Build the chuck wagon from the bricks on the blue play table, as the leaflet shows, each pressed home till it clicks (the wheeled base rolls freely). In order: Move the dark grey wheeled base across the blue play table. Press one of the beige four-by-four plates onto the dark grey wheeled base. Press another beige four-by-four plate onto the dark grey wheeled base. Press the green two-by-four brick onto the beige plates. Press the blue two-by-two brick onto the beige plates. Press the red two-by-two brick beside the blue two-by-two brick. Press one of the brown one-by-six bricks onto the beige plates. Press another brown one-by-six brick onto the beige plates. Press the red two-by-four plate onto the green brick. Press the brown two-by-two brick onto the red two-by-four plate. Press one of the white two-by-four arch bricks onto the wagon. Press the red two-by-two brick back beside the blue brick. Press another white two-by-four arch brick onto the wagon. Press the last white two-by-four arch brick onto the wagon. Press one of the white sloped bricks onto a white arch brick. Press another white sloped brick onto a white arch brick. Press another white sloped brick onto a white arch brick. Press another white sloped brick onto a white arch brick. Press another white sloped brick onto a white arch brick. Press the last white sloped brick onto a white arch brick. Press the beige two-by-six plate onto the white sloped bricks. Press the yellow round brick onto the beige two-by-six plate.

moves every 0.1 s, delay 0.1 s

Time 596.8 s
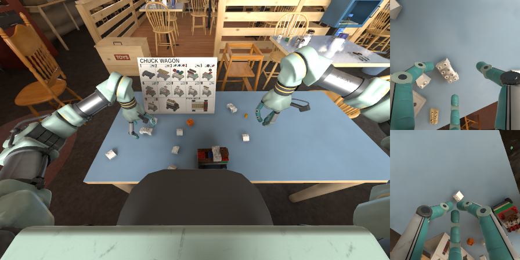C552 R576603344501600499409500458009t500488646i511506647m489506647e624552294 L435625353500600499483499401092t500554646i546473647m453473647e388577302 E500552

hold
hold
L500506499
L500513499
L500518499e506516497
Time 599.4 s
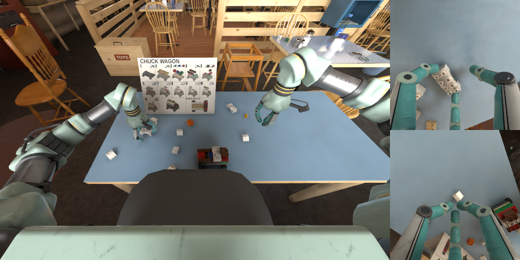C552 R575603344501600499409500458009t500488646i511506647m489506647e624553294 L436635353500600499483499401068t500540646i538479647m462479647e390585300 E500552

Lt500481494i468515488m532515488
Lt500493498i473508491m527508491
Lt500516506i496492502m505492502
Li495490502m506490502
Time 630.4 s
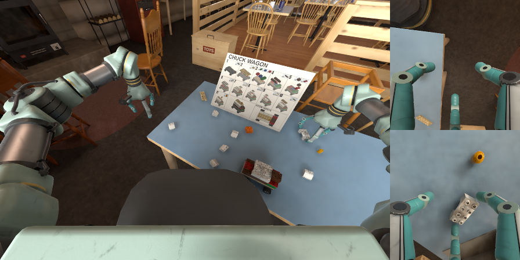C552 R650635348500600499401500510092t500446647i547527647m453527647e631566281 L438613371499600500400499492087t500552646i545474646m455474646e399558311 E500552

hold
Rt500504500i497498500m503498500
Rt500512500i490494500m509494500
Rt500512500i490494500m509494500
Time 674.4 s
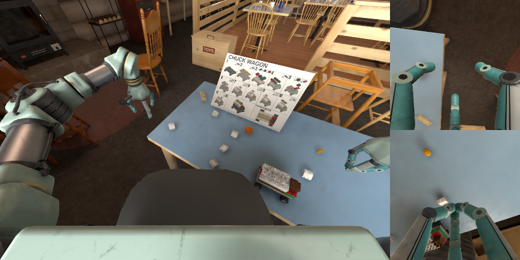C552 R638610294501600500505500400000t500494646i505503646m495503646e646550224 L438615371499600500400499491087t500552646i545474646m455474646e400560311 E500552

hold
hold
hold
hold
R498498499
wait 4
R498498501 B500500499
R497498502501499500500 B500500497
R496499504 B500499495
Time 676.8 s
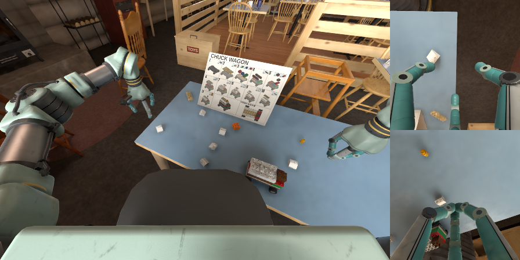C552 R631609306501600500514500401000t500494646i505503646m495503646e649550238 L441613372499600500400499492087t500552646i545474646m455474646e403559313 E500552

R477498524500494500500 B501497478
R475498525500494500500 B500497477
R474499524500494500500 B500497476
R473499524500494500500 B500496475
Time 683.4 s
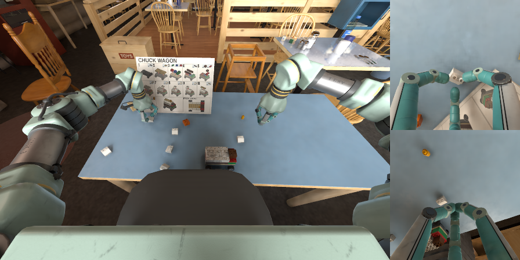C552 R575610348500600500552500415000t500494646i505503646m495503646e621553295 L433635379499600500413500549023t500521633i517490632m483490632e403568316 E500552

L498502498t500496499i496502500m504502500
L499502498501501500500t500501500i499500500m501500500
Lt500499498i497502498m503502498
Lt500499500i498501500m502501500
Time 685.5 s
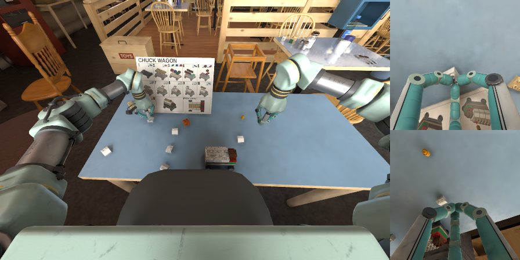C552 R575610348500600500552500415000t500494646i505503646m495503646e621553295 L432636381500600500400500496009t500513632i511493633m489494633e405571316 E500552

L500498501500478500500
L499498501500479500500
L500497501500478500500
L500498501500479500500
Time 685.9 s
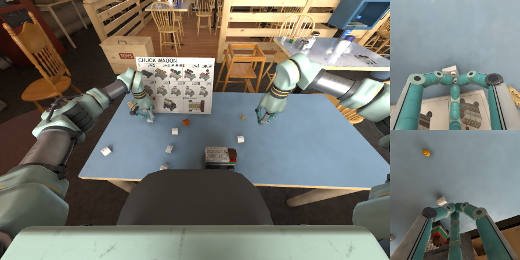C552 R575610348500600500552500415000t500494646i505503646m495503646e621553295 L432636382500600500404500473009t500513632i511493633m489494633e406571316 E500552

L500499502500479500500
L500499501500482500500
L500499501500487500500
hold
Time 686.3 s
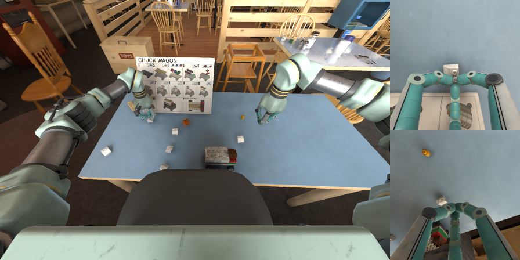C552 R575610348500600500552500415000t500494646i505503646m495503646e621553295 L432636383500600500412500453009t500513632i511493633m489494633e407572317 E500552

hold
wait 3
L499499498
L499499498500499500500
hold
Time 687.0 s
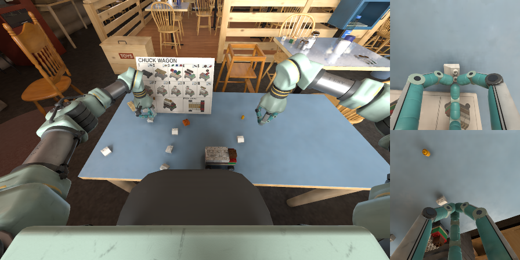C552 R575610348500600500552500415000t500494646i505503646m495503646e621553295 L432636383500600499414499449009t500513632i511493633m489494633e408572317 E500552

L499500498
hold
hold
L499500499
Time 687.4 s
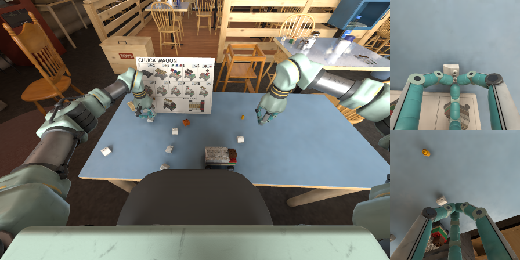C552 R575610348500600500552500415000t500494646i505503646m495503646e621553295 L432637383500600499414499448009t500513632i511493633m489494633e407572317 E500552

hold
L500501499
hold
L500500498
L499500498
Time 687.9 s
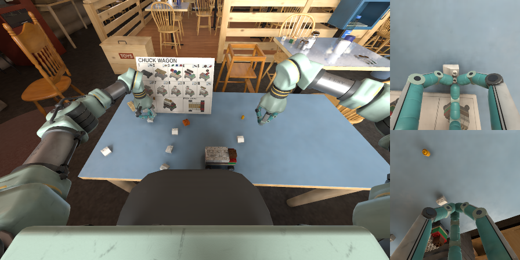C552 R575610348500600500552500415000t500494646i505503646m495503646e621553295 L432637383500600499414499448009t500513632i511493633m489494633e408572317 E500552

L499500498
L499500499
L500500499
L500500499
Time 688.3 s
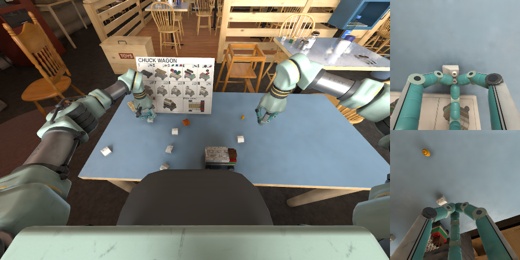C552 R575610348500600500552500415000t500494646i505503646m495503646e621553295 L432638383500600499414499448009t500513632i511494633m489494633e407573317 E500552

hold
L500501499
L500499499
hold
Li501500501
Lt500500501
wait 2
Li500500501m501500500
Lt500495500i496502500m505502500
hold
L499499498t500500499i498501500m500500499
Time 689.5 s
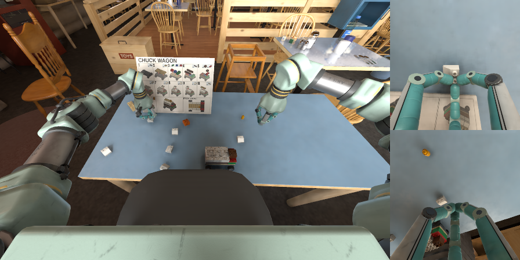C552 R575610348500600500552500415000t500494646i505503646m495503646e621553295 L432638383500600499414499448007t500511633i510494633m490494633e408573317 E500552

Lt500497496i495503495m505503495
Lt500497497
Li496503497m504503498
Lt500497499
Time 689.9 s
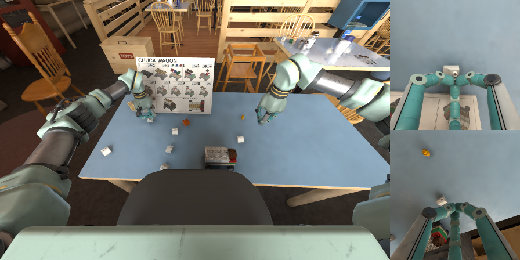C552 R575610348500600500552500415000t500494646i505503646m495503646e621553295 L432638383500600499414499448004t500510632i509495632m491495632e408573317 E500552

L500499499t500496499i495503497m505503498
Lt500496498i494503496m506503497
Lt500495497i494504495m506504496
Li493504495
L500498499t500494496i492505494m507505495
L500495499m508505494
L500493499t500493496i491506493m509505494
L499491499t500494496i491505493m508505494
L499490498
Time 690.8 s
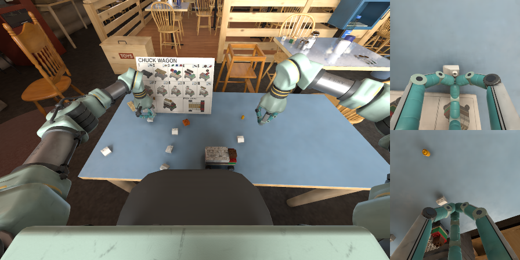C552 R575610348500600500552500415000t500494646i505503646m495503646e621553295 L432637383500600499414499448004t500510632i509495632m491495633e408572317 E500552

L499490498
L500492499
L500494499
hold
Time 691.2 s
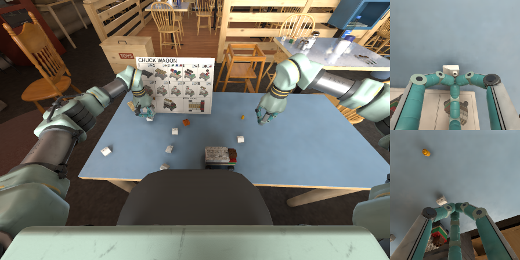C552 R575610348500600500552500415000t500494646i505503646m495503646e621553295 L432634383500600499414499448004t500510632i509495632m491495633e407571317 E500552

hold
hold
L500497499
L500491499
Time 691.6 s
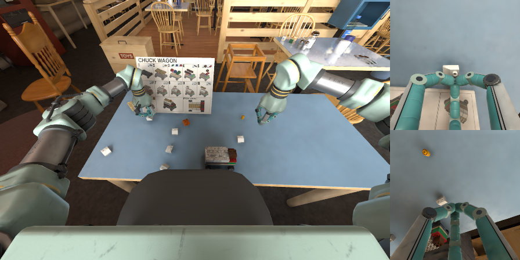C552 R575610348500600500552500415000t500494646i505503646m495503646e621553295 L432634383500600499414499448004t500510632i509495632m491495633e407570317 E500552

L500483499
L499472498500501500500
L500463497500504500500
L503455496501510500500
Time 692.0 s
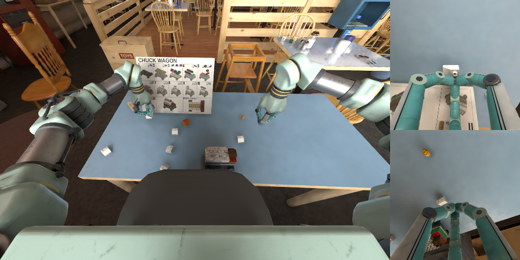C552 R575610348500600500552500415000t500494646i505503646m495503646e621553295 L432629383500600499414499449004t500510632i509495632m491495633e406568317 E500552

L509452492501515500500
L521461485501519501500
L532473477500521501500
L541486471500521501500
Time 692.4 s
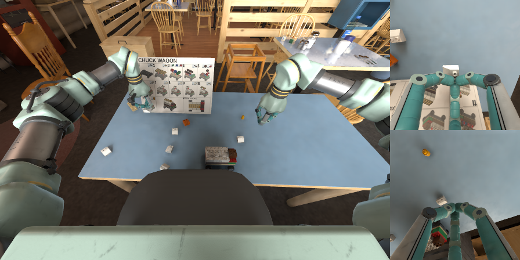C552 R575610348500600500552500415000t500494646i505503646m495503646e621553295 L436615380499600501407500463004t500510632i509495632m491495633e403560317 E500552

L544493468500521500500
L545496467500522500500
L546498467500522500500
L547498466500522500500
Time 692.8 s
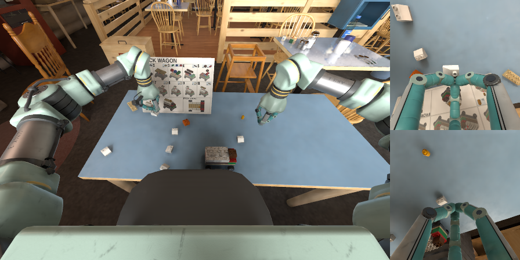C552 R575610348500600500552500415000t500494646i505503646m495503646e621553295 L449613371499600501401499485004t500510632i509495632m491495633e403559317 E500552

L547498466500522500500
L547498465500522500500t500493495i492506493m508504495
L546498465500521500500
L547499465500521500500
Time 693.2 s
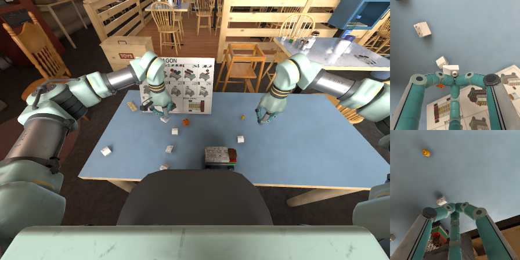C552 R575610348500600500552500415000t500494646i505503646m495503646e621553295 L464613361498600502400498509004t500510632i509495632m491495633e406559319 E500552

L547499465501521500500
L547500464501522500500
L546500463501522499500
L546500464500522499500
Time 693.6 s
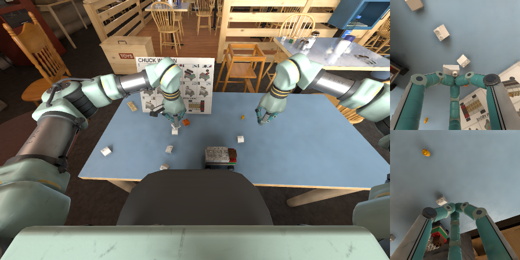C552 R574610348500600500552500415000t500494646i505503646m495503646e621553295 L479613350499600503405498532004t500510632i509495632m492495633e413559321 E500552

L545499465500522499500
L545498465500522500500
L545497465501521500500
L545498465501521500500
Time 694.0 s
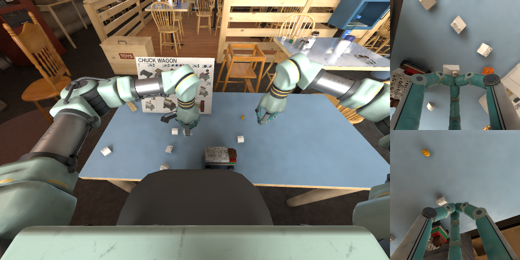C552 R574610348500600500552500415000t500494646i505503646m495503646e621553295 L493613339500600504415498553003t500509632i509495632m492495633e423560324 E500552

L545499465500522499500
L545500466500522499500e543504504
L546500466500522499500
L547499466501522499500
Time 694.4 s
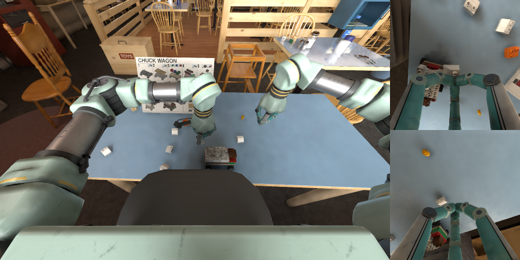C552 R574610348500600500552500415000t500494646i505503646m495503646e620553295 L507613329501600504430498572003t500509632i509495632m492495633e435559326 E500552

L547499467501521499500
L544499468501518499500
L540500471500514499500
L531501476
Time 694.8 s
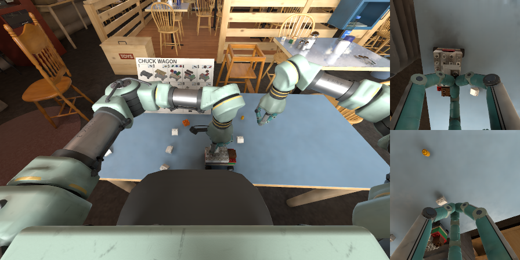C552 R574611348500600500552500415000t500494646i505503646m495503646e620554295 L522614319503600505448497585003t500509632i509495632m492495633e450560326 E500552

L522503482
L512502489
hold
Li491506493m507505495
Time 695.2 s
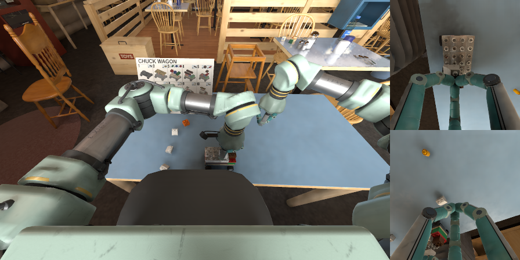C552 R574611348500600500552500415000t500494646i505503646m495503646e620554296 L529615314503600504452498588003t500509632i509495632m492495633e458561325 E500552

L500499498501500500500
hold
L499499499
L499499499500500500500
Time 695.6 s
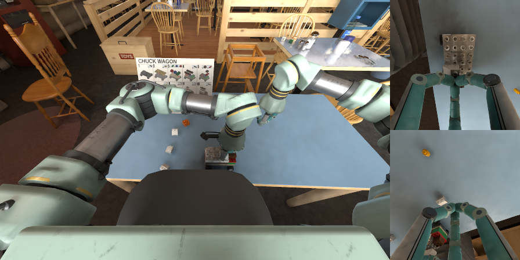C552 R574611348500600500552500415000t500494646i505503646m495503646e620554296 L530615313503600505452497588003t500509632i509495632m491495633e459561325 E500552

L500500500
L502501500499499499500
L504502500498498499500
L504502500498498498500
L503502500498498498500
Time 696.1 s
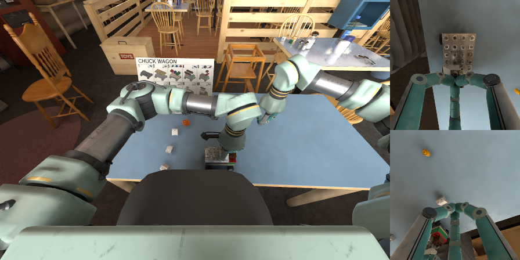C552 R574611348500600500552500415000t500494646i505503646m495503646e620554296 L530616314503600504451498587003t500509632i509495632m491495633e459562325 E500552

L502502500498498498500
hold
L500501499
hold
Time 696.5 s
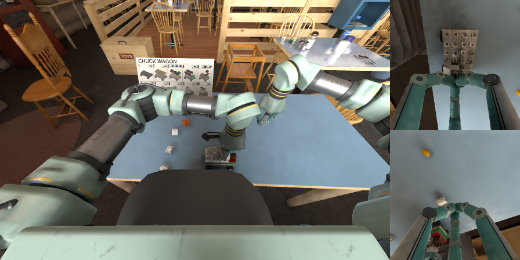C552 R574611348500600500552500415000t500494646i505503646m495503646e620554296 L531617314505600502449501586003t500509632i509495632m491495633e459564325 E500552

hold
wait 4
L498498499
hold
hold
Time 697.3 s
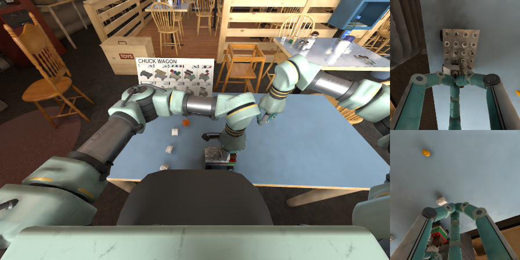C552 R574611348500600500552500415000t500494646i505503646m495503646e620554296 L531617314505600501449501586003t500509632i509495632m491495633e459564325 E500552

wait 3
L499499499500501500500
hold
L499500499
hold
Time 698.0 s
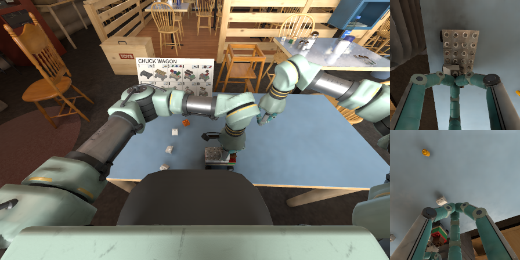C552 R574611348500600500552500415000t500494646i505503646m495503646e620554296 L531617314505600501450502586003t500509632i509495632m491495633e459564325 E500552

L499500499
L498500499
hold
L499500499
hold
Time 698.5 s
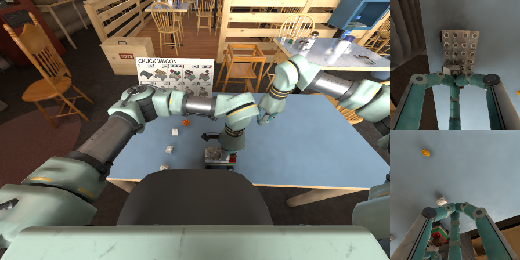C552 R574611348500600500552500415000t500494646i505503646m495503646e620554296 L531618314505600501450502586003t500509632i509495632m491495633e459564325 E500552

L499500499
L499500499
hold
L499501499
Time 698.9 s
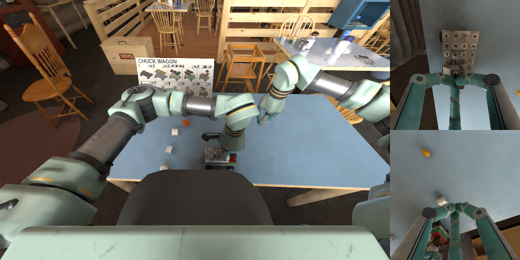C552 R574611348500600500552500415000t500494646i505503646m495503646e620554296 L531618314505600501450502586003t500510632i509496632m491495633e459564325 E500552

Lt500492494i490506492m508506494
L499499499t500491493i488507490m510507493
Lm510507492
hold
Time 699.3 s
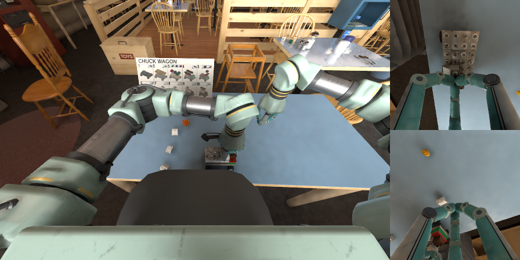C552 R574611348500600500552500415000t500494646i505503646m495503646e620554296 L531618314505600501450502587003t500510632i509495632m491495633e459564325 E500552

hold
hold
hold
L499498498t500492493i489506491m508506493
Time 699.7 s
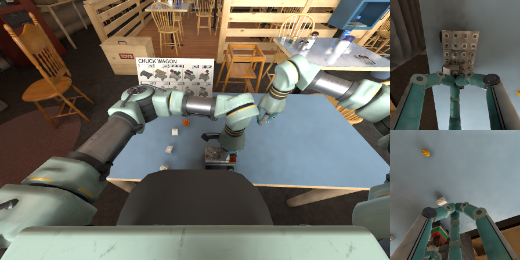C552 R574611348500600500552500415000t500494646i505503646m495503646e620554296 L531618314505600501450502586003t500510632i508495632m491495633e459564325 E500552

L499497498t500493495i491505493m506505495
L500496498500501500500
L500497499500502500500m507505495
hold
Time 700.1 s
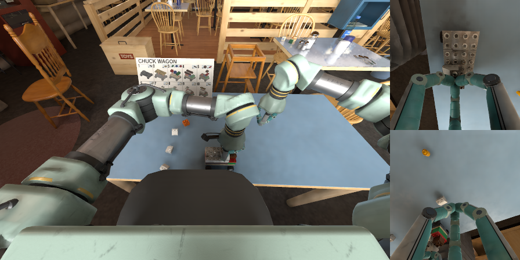C552 R574611348500600500552500415000t500494646i505503646m495503646e620554296 L531618314505600501450502587003t500509632i508495632m491495633e459564325 E500552

L500498499
hold
hold
hold
L500499500500502499500
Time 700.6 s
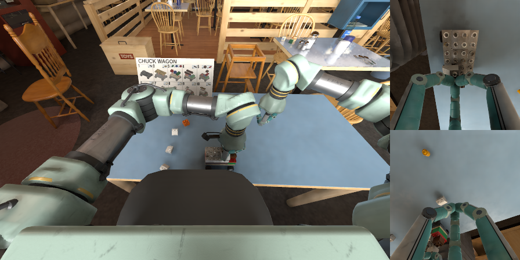C552 R574611348500600500552500415000t500494646i505503646m495503646e620554296 L531617313505600501451502587003t500509632i508495632m491495633e459564325 E500552

L500500501499504498500
L500500501499506497500
L499500500499506496500
hold
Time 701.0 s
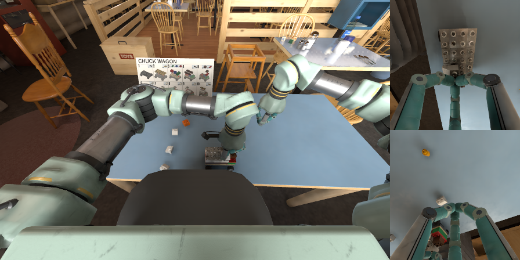C552 R574611348500600500552500415000t500494646i505503646m495503646e620554296 L532617314507600500455503589003t500509632i508495632m491495633e459564325 E500552

hold
hold
L499498499500501500500
hold
hold
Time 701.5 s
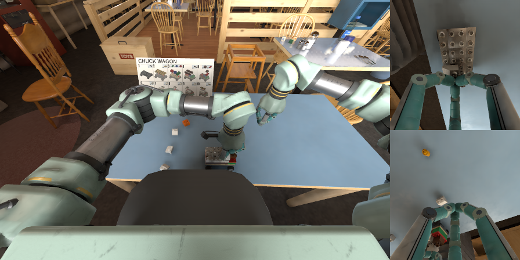C552 R574611348500600500552500415000t500494646i505503646m495503646e620554296 L532618314509600499458505590003t500509632i508495632m491495633e457565325 E500552

L499499499
hold
hold
L500499498500501500500
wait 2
L499500499
